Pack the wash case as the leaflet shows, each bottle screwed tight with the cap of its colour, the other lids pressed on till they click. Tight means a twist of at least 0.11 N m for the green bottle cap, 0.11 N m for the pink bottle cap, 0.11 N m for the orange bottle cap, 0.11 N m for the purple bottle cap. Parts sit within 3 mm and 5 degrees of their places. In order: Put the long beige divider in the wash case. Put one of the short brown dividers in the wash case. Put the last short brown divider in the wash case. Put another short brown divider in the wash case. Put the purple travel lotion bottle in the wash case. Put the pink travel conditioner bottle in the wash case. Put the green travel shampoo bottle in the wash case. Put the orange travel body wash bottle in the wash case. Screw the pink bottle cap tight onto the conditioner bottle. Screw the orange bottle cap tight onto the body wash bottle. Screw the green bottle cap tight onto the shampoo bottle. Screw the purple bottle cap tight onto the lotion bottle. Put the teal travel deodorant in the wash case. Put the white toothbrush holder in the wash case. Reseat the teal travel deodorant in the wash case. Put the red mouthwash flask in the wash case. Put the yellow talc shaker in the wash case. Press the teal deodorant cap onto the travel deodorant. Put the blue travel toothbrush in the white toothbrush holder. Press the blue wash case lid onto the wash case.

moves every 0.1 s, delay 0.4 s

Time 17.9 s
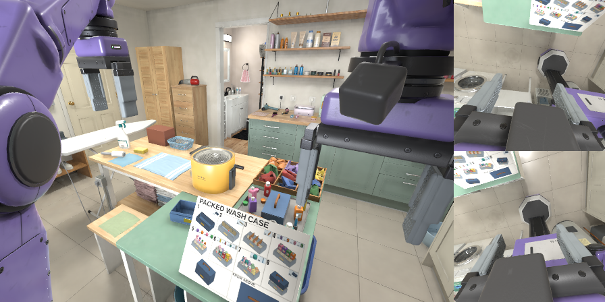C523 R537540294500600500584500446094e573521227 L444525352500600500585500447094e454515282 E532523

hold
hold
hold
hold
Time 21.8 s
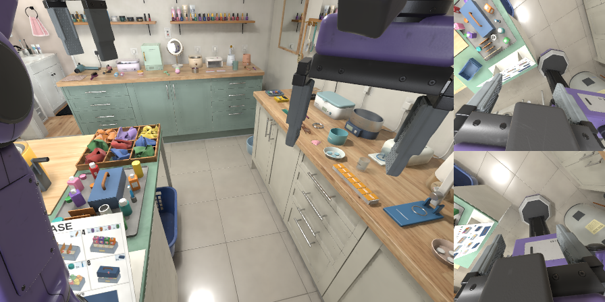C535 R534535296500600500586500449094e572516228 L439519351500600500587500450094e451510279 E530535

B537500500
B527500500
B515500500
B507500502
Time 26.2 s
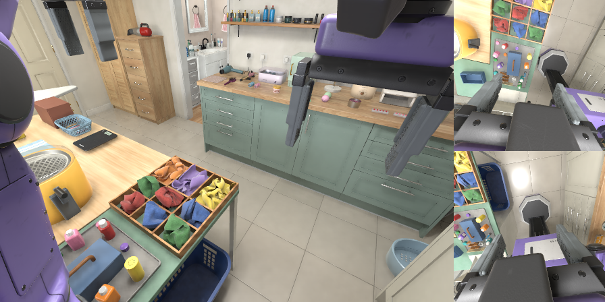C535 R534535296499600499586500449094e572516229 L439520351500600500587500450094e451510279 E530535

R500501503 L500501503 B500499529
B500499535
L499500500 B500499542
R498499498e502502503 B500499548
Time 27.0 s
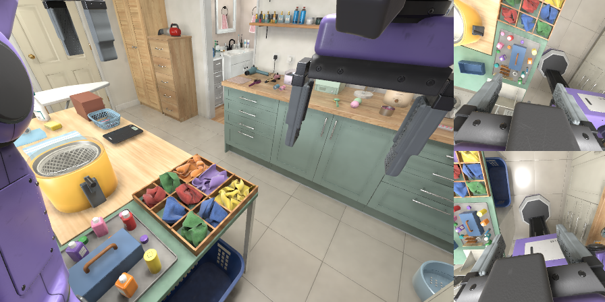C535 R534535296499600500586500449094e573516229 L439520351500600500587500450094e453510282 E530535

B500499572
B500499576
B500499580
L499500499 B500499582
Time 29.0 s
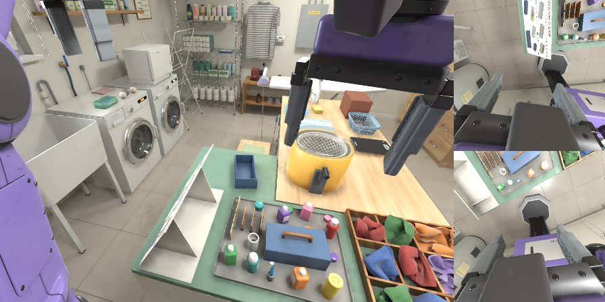C535 R533535296500600500586500449094e574517230 L439520351500600500587500450094e454510282 E530535

B501499539
B500499532
L501500500 B500499525
B501499518
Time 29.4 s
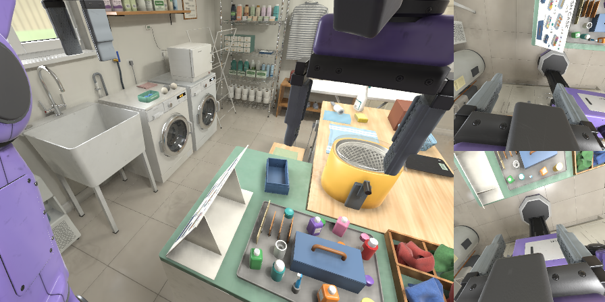C535 R533535296500600500586500449094e574517231 L439519351500600500587500450094e453510282 E530535

R502500499e497497495 L503499500 B501499511
hold
hold
hold
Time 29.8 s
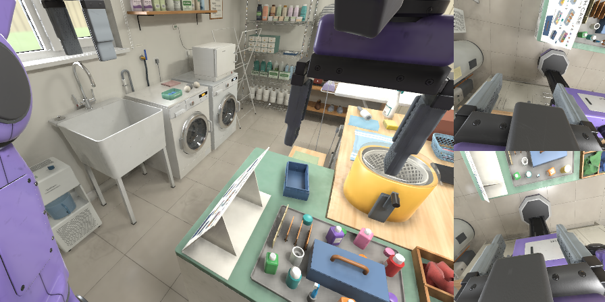C535 R533535296500600500586500449094e574517232 L439520351500600500587500450094e453510282 E530535

hold
hold
hold
B500500500 E497501
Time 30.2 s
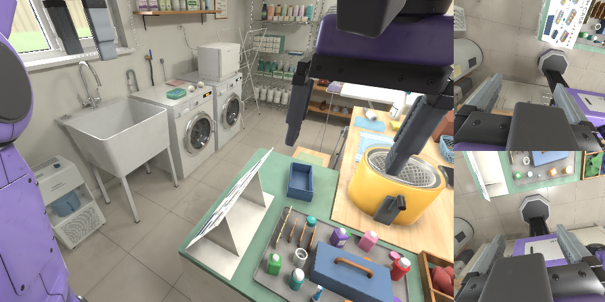C535 R534535296499600500586500449094e573516231 L439519351500600500587500450094e452510281 E530535

E479512
E449529
E418546
E401556
E405554
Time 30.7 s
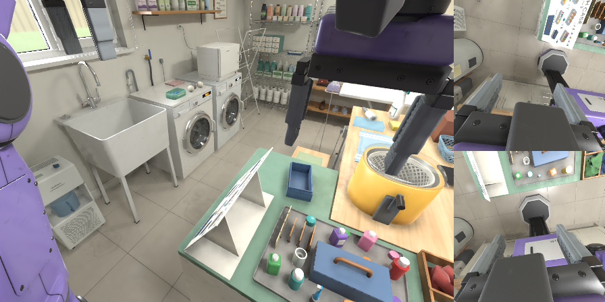C535 R533535296500600500586500450094e573516231 L438519350500600500587500451094e451510281 E530535

E430540
hold
hold
hold
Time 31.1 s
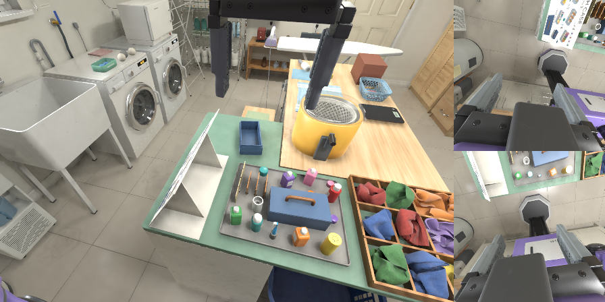C546 R509531305500600500598500480094e567512256 L402515325500600500598500481094e436506264 E511546

hold
hold
hold
hold
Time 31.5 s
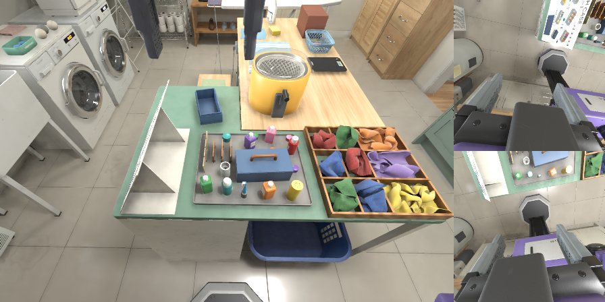C552 R495528306500600500600500498094e561510269 L386513307500600500600500500094e431504253 E500552

B500500497
B500500489
B500500478
L502504505498500500500e497501501 B500500467
B500500456
R503500501 L503503505 B500500447
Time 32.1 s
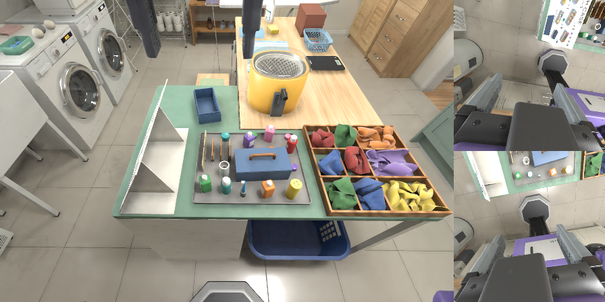C552 R495528306500600500600500499094e561510269 L385513306500600500600500500094e431504252 E500552

B500500439
B500500432
B499500426
L501500500 B499500422
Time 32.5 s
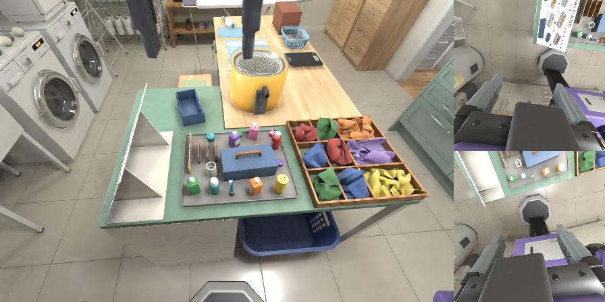C552 R495528306500600500600500499094e560510270 L386514307500600499600500500094e430504251 E500552

L501500500 B499500420
B500500419
B500500420
B499500422
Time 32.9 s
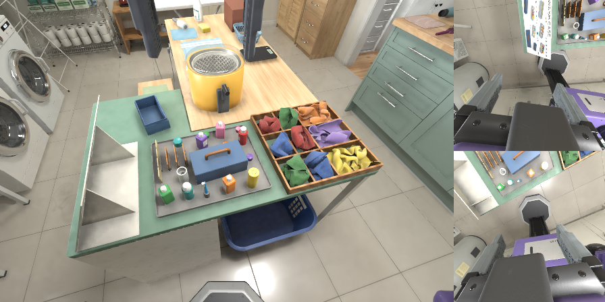C552 R495529306500600500600500499094e560510271 L386514308500600498600500500094e429504251 E500552

B499500426
B499500431
B500500438
B500500446
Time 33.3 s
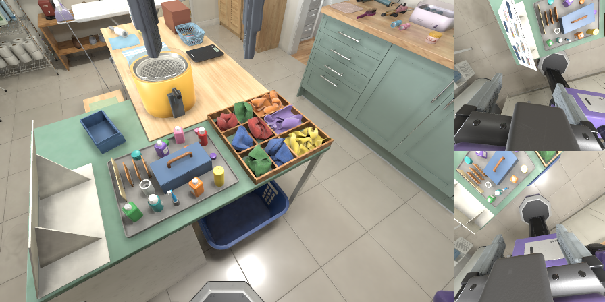C552 R495528306500600500600500499094e560510270 L386514308500600498600500500094e429504251 E500552

B500500455
R499500500 L499500499 B499500465
L499499498 B499500476
L499499497 B499500487
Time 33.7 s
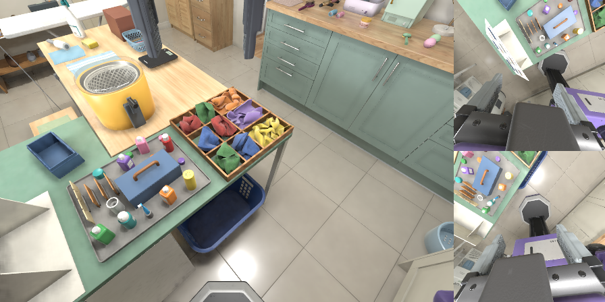C552 R495528306499600500600501499094e560510270 L386514308500600498600500500094e429504252 E500552

R498500498 L498495494502500500500e503499498 B504500496
Le503499498 B516500500
L499497499 B532500502
B545500505
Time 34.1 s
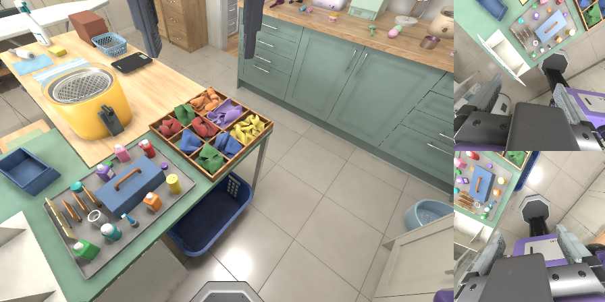C552 R495528306499600500600501499094e561510269 L386514307500600498600500500094e430504253 E500552

B549500505
B544500504
B532500504
B516500504
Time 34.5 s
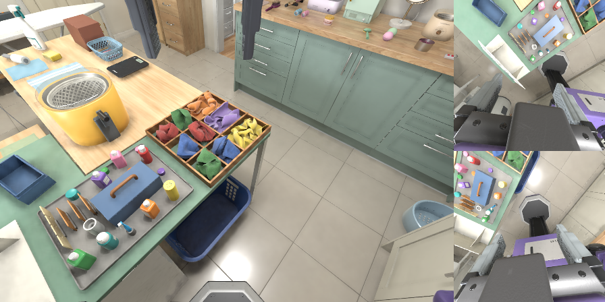C551 R494528306500600501600500499094e561510269 L385512306500600501600500500094e431504253 E500552

R500496487 B504500507
B499500513
B499500523
Re500503503 L499505506499500500500 B500500534
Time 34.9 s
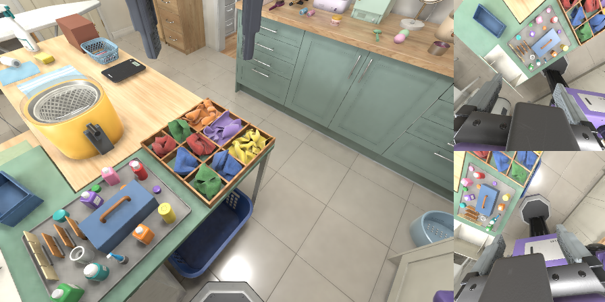C552 R495529306500600499600500499094e561509265 L386513306500600499600500500094e431503248 E500552

R499502507 B500500545
B500500556
Re500502504 L498500497 B500500564
L498498493 B500500570
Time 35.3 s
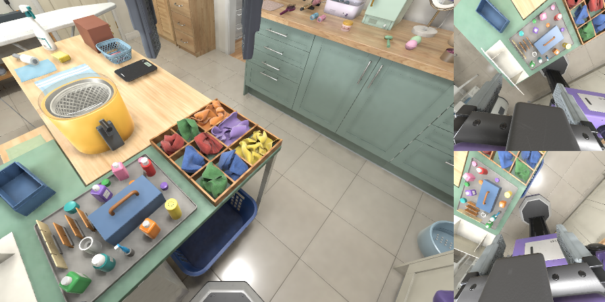C551 R494528306499600500600501499094e561510270 L385512306500600501600500500094e431504255 E500552

R499499496 B500500575
B500500579
L501500502 B501500580
B501500580
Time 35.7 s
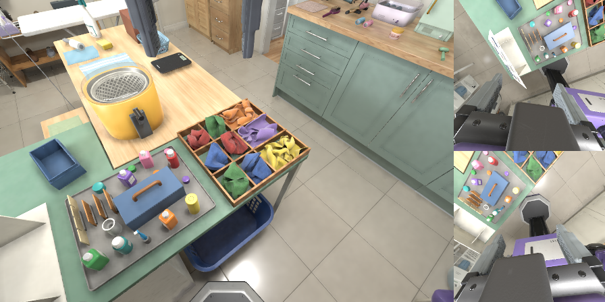C552 R494528306500600500600500499094e562510268 L385514307500600499600500500094e432504254 E500552

B500500579
B500500577
B500500571
B500500565
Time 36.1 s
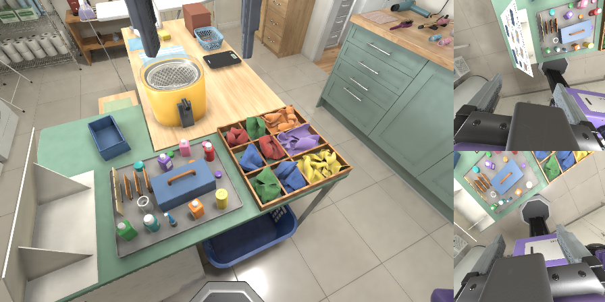C552 R494528306500600500600500499094e563511269 L385513307500600499600500500094e432504255 E500552

B500500557
B501500548
L502500501 B501500538
B500500528
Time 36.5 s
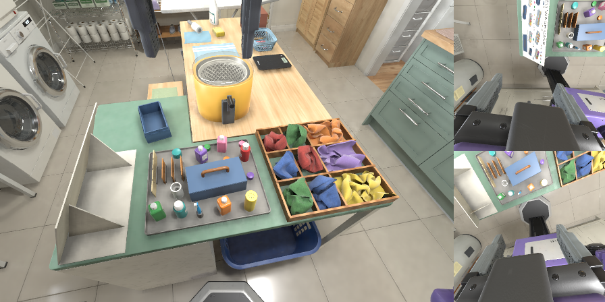C552 R494528306500600500600500499094e563511270 L385514307500600499600500500094e432504255 E500552

L501500501 B500500517
R502500499e500496493 L502496498501500500500
hold
hold
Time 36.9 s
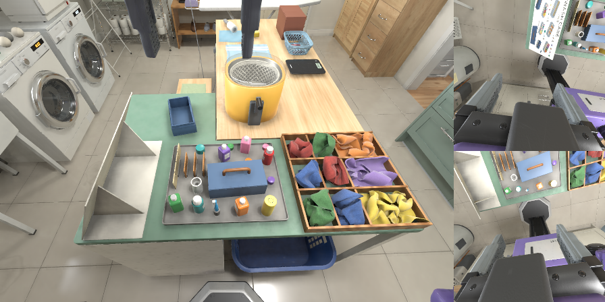C552 R494528306500600500600500499094e562511270 L385514307500600499600500500094e431504254 E500552

hold
hold
hold
R502505501500500500460 L505505502500500500460
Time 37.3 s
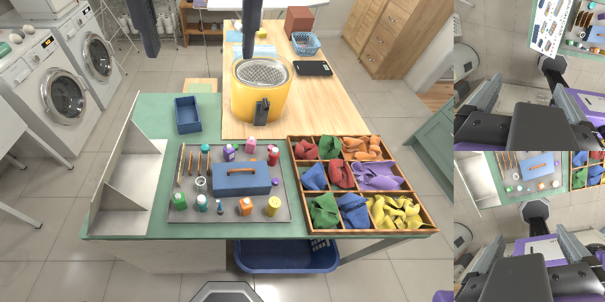C552 R494528306500600500600500499094e561510269 L385513306500600500600500500094e431504252 E500552

R506510503500500500460 L512510504500500500460
R511519506500500500460 L521517508500500500460
R514525508500500500477 L527522511500500500471e535499501
R517531510 L532528513
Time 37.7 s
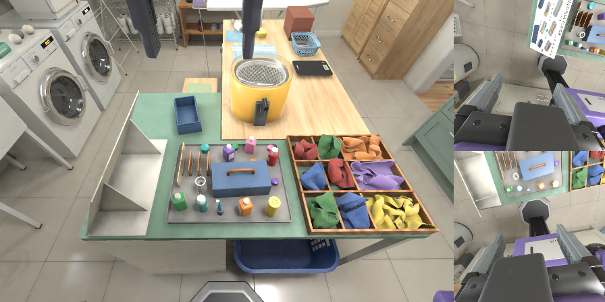C552 R495528306500600500600500499094e561510269 L386513306500600500600500500094e431504252 E500552

R518534510 L535533514
R520536510 L537536514
R521537509 L539538513
R522537509500499500500 L538536513e539508501
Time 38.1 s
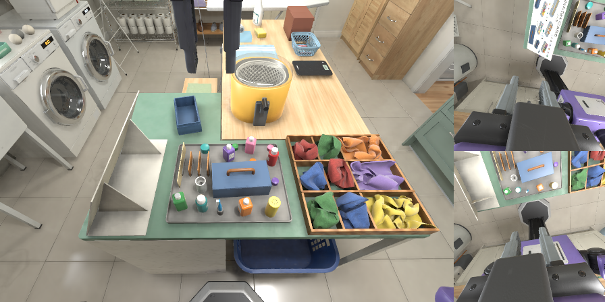C552 R498535308500600500600500499035e566511272 L392519309500600500600500500035e438503252 E500552

R521534509 L528526509
R514524507 L515513506
hold
R500503500
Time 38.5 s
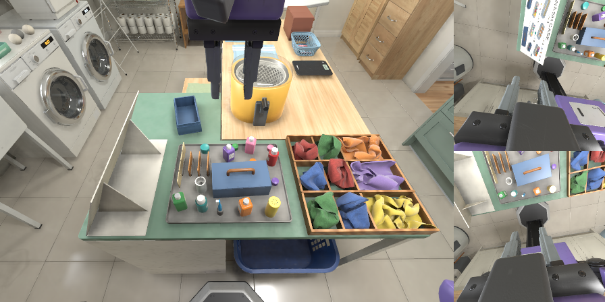C552 R505548311500600500600500499035e576516276 L405531314500600500600500500035e453504252 E500552

hold
hold
hold
hold
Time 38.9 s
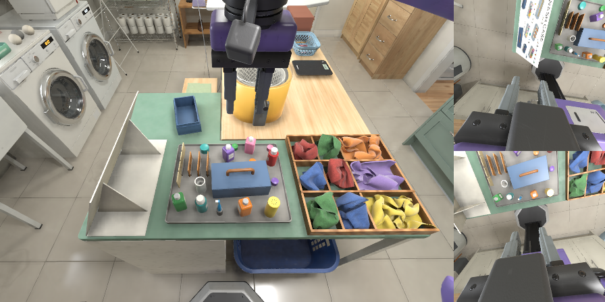C552 R509555313500600500600500500035e583520278 L410536316500600500600500500035e459506252 E500552

hold
R500500500 L500500500
R500500500
hold
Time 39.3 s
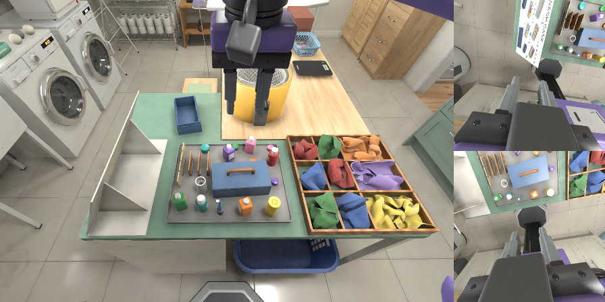C552 R509555313500600500600500500035e583520279 L410536316500600500600500500035e460506253 E500552

hold
hold
L500502501499499500500
R500499500 L499507502498499500500e495499501
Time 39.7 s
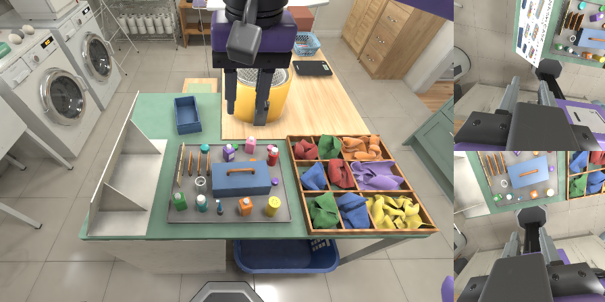C552 R509555313500600500600500500035e584520279 L411536316500600500600500500035e460506253 E500552

L498514506495498500500e489498502
L498522510493498501500e482496503
L498530514491498502500e475496505
L500535518491499503500e469496505
